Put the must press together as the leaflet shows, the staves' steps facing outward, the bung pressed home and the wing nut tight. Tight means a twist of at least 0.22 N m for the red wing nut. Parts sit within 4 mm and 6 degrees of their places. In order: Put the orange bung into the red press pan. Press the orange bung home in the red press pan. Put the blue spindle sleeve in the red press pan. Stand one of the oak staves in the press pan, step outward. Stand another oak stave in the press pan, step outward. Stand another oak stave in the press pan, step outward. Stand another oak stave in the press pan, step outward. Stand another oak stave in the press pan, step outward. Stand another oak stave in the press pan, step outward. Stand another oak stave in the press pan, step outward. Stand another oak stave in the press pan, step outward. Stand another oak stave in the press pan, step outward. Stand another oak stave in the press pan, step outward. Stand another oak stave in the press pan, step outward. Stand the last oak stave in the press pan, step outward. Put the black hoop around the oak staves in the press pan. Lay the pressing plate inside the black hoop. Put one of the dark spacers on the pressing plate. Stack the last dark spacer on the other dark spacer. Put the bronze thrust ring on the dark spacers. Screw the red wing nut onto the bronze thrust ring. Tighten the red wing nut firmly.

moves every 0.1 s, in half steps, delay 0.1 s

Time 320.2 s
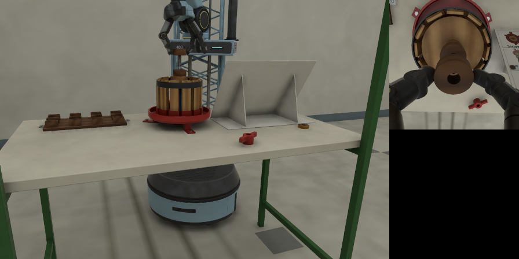C516 R485503553502600501593498536047t500463675i530594676m500533677r470594676e468357637

R501548502
R500560500
R500556500
R500540500
R501518502
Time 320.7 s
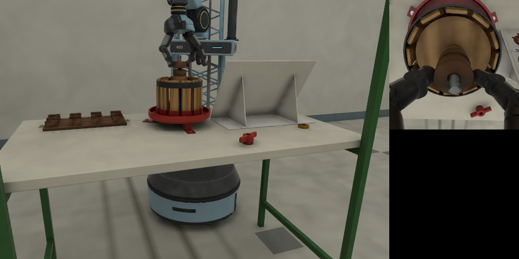C516 R486516553502600501593498536047t500463675i530594676m500533677r470594676e466362629

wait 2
Rt500514497i500501500m500480495
Rt500504502i500505498m500489500r500505498
Rt500483507i500514492m500514506r500515492
Rt500459505i500517491m500541505r500517491
Rt500449499i500516490m500551500r500516490
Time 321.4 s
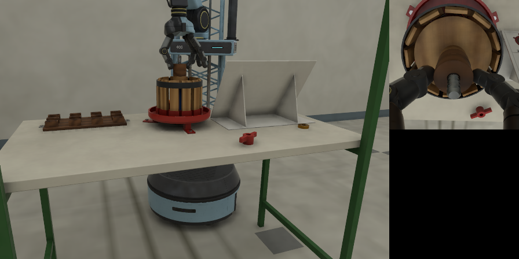C516 R486517553502600501593498536051t500460678i530599674m500535680r470599674e466362628

Rt500458495i500516489m500539496r500516489
Rt500478494i500513489m500523494r500514489
Rt500489496i500510492
Rt500494497m500506498
R500496500t500499498m500500499
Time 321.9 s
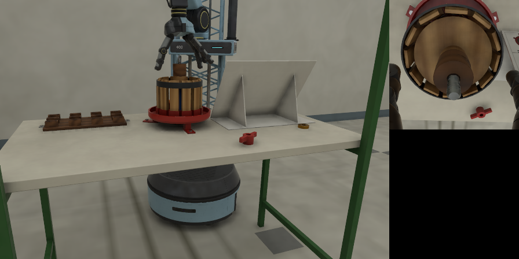C516 R486517553502600501593498536152t500410677i530623659m500588679r470622659e466363628

R500470500t500504499m500495500
R502438496500504500500t500508500m500491500
R525414483500518500500t500509500m500490500
R554412466500536500500t500510500m500489500
R583436448503554501500t500510500m500490500
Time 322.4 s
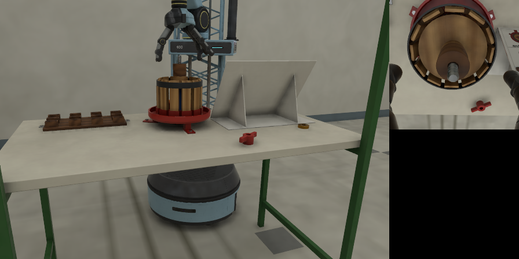C516 R487507552502600500595498531142t500416676i530625657m500581678r470622660e469359634

R599464442503566501500t500508500m500489500
R608484441501570502500t500506500m500489500
R610488445500570500500t500506500m500489500
R610492452500570500500t500507500m500489500
R607496459500572500500t500508500m500489500
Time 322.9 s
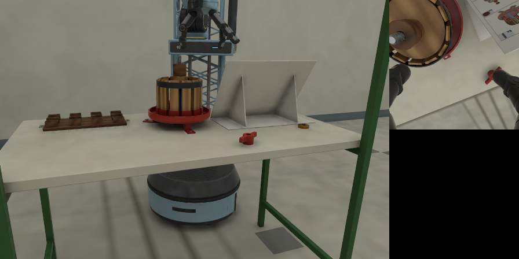C516 R511497538501600500597499477114t500427677i530625657m500564678r470622660e484359627

R608500463498572501500t500508499m500489500
R610502469498570501500t500509499m500488499
R610506476498570501500t500509499m500488494
R609512482500570500500t500509500m500488489
R610518488500572500500t500509500m500494492
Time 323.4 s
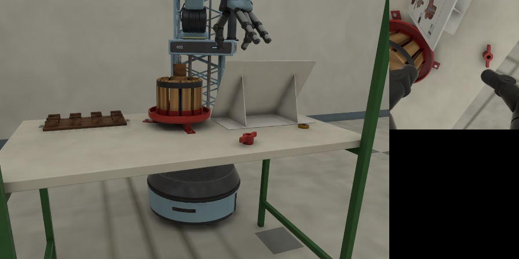C516 R538497530501600500565499424085t500438676i530625657m500547677r470622660e501364619

R611520492498572501500t500510500m500496492
R612526501498570501500t500510498m500497494
R612528508498570501500t500510493
R609534515500570500500t500511489
R613538520499570498500t500506493
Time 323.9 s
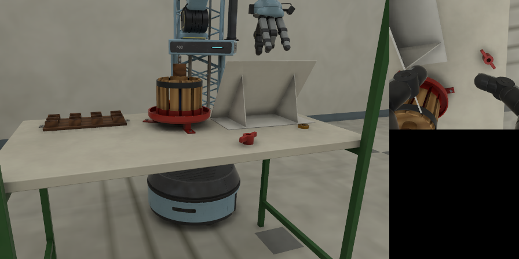C516 R566503529500600500508500400061t500452674i530625657m500537664r470622660e522370614

R612546530499570498500t500505492
R613550534498572501500t500503494
R610556541498570501500t500501500i500499501m500497499
R608566545500568500500t500502503i500495504m500492498r500500499
R594578542499558498500t500499500i500500499m500501500r500503497
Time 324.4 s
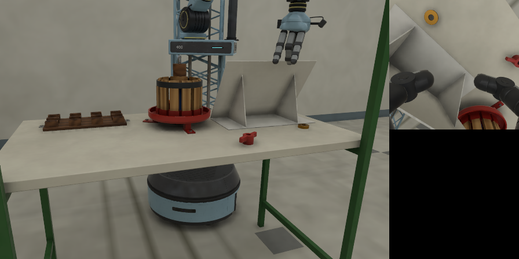C516 R595514536499600500448500414051t500461662i530625657m500536663r470622660e544378615

R576592538499548498500t500500497i500501499m500503501r500505496
R554600526497534499500r500505496
R537602519499524498500r500505496
R518602509499512498500r500501499
R509602506499506498500
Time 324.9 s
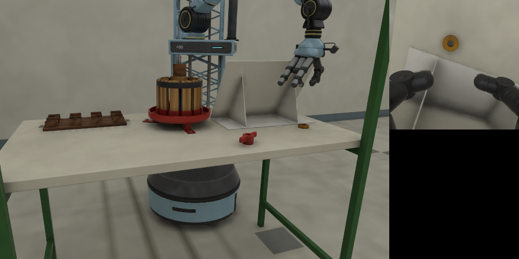C516 R613537544500600500420500440051t500462661i530625657m500536663r470624657e563391614

R504604502
R501602502e518562466
R498588501e513556469
R496566501e509542477
R497536499
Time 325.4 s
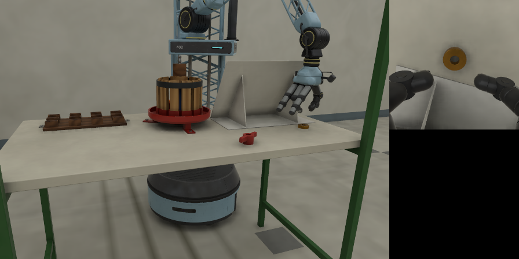C516 R614563545500600500418500442052t500461661i530625657m500536663r470624657e569407607

hold
hold
R500498500500502500500
hold
hold
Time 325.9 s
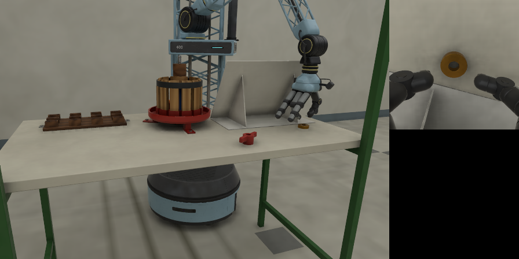C516 R614567545500600500418500443052t500461661i530625657m500536663r470624657e570410605

R501522502
R504546502t500502497m500499497
R504558502t500502499i500499501m500497499r500499500
R502548499t500505498i500495504m500492498r500496503
R498526501t500501500i500500499m500499500r500501499
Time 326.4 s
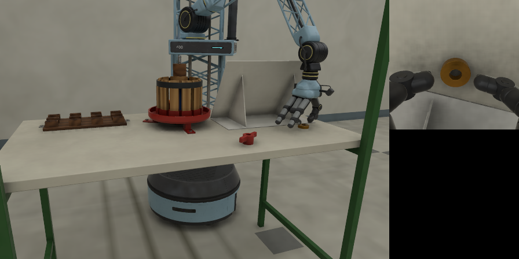C516 R615575545500600500418500443049t500463660i530625657m500535662r470624658e572415604

R500510500t500503500i500497502m500495498r500498502
Rt500498499i500503497m500503499r500502498
Rt500499499m500499499
Rt500502499
Rt500503500m500500501
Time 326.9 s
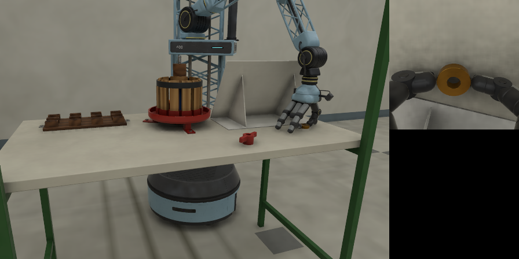C516 R615578545500600500418500443044t500464658i530623658m500532660r470623658e573418603

Ri500501500
hold
Rt500506498i500497503m500491497r500498502
Rt500512496i500493506m500482493r500496504
Rt500516493i500492507m500476488r500493506
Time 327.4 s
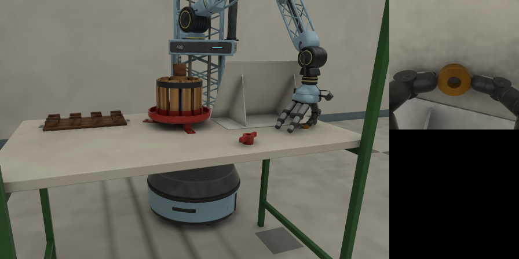C516 R615578545500600500418500443039t500467658i530623658m500530660r470624657e573418603

Ri500492506m500478489r500492506
Rt500516493i500492506m500477489r500492506
Rt500515494i500492506r500492506
Ri500492506r500492505
Rr500492505
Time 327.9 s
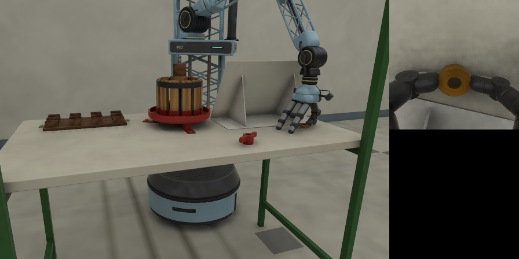C516 R615578545499600499418499443037t500469657i530617663m500529659r470616664e573418603

R501500502i500492506r500492505
R501498502i500492505r500492505
R501494502
R501488502i500492505r500492505
R501470502i500492505r500492505
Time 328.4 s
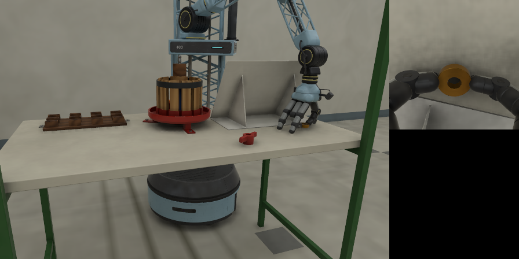C516 R614577545499600499418499443037t500469658i530611668m500529659r470609668e573417604

R500444500i500492505r500493504
R495410496501496497500i500492505r500493504
R486382493502490499500i500493503r500494504
R469366483500480500500m500477490r500494503
R447368476501466502500i500497501r500495503
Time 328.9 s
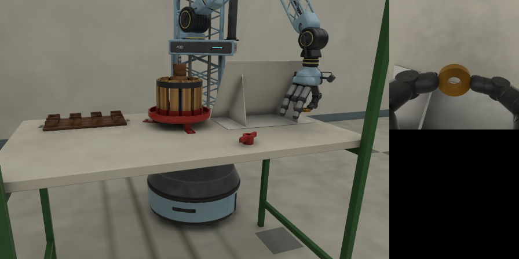C516 R613557544501600500420500439037t500469658i530599675m500529659r470599674e568405607

R427378467501454502500i500496502r500496502
R414388462503444501500
R405392460503438501500
R400396464503434501500
R395400467500432500500
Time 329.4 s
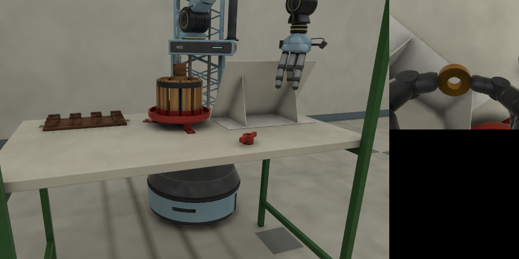C516 R594528536500600500454500411037t500469658i530594677m500529659r470595676e547385609

R392406472500430500500
R389412479503428501500
R388420484503426501500
R390432490503426501500
R388442499500426500500
